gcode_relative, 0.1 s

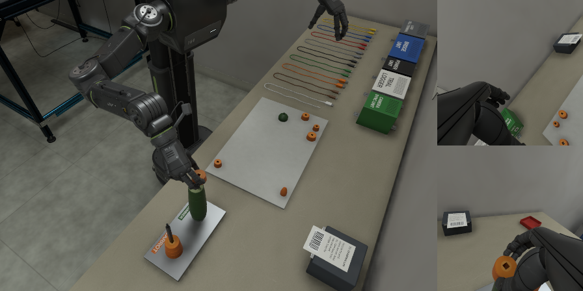R 602 -472 218, 26 39 -88, 83 -56 0, 30, tips 11 16 104, 20 59 105, 5 60 105, -9 36 47, -18 35 43. L 565 107 371, 0 0 -100, -100 0 0, 81, tips 13 10 103, 18 -89 104, 3 -90 105, -11 -90 102, -24 -88 86. Base. Camera 951 -752 828, -47 47 -75, 71 70 0

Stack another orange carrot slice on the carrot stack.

T1 G91 G1 X4.5 Y-22.5 Z-0.6 A0.0 B0.0 C-2.8 S15.6
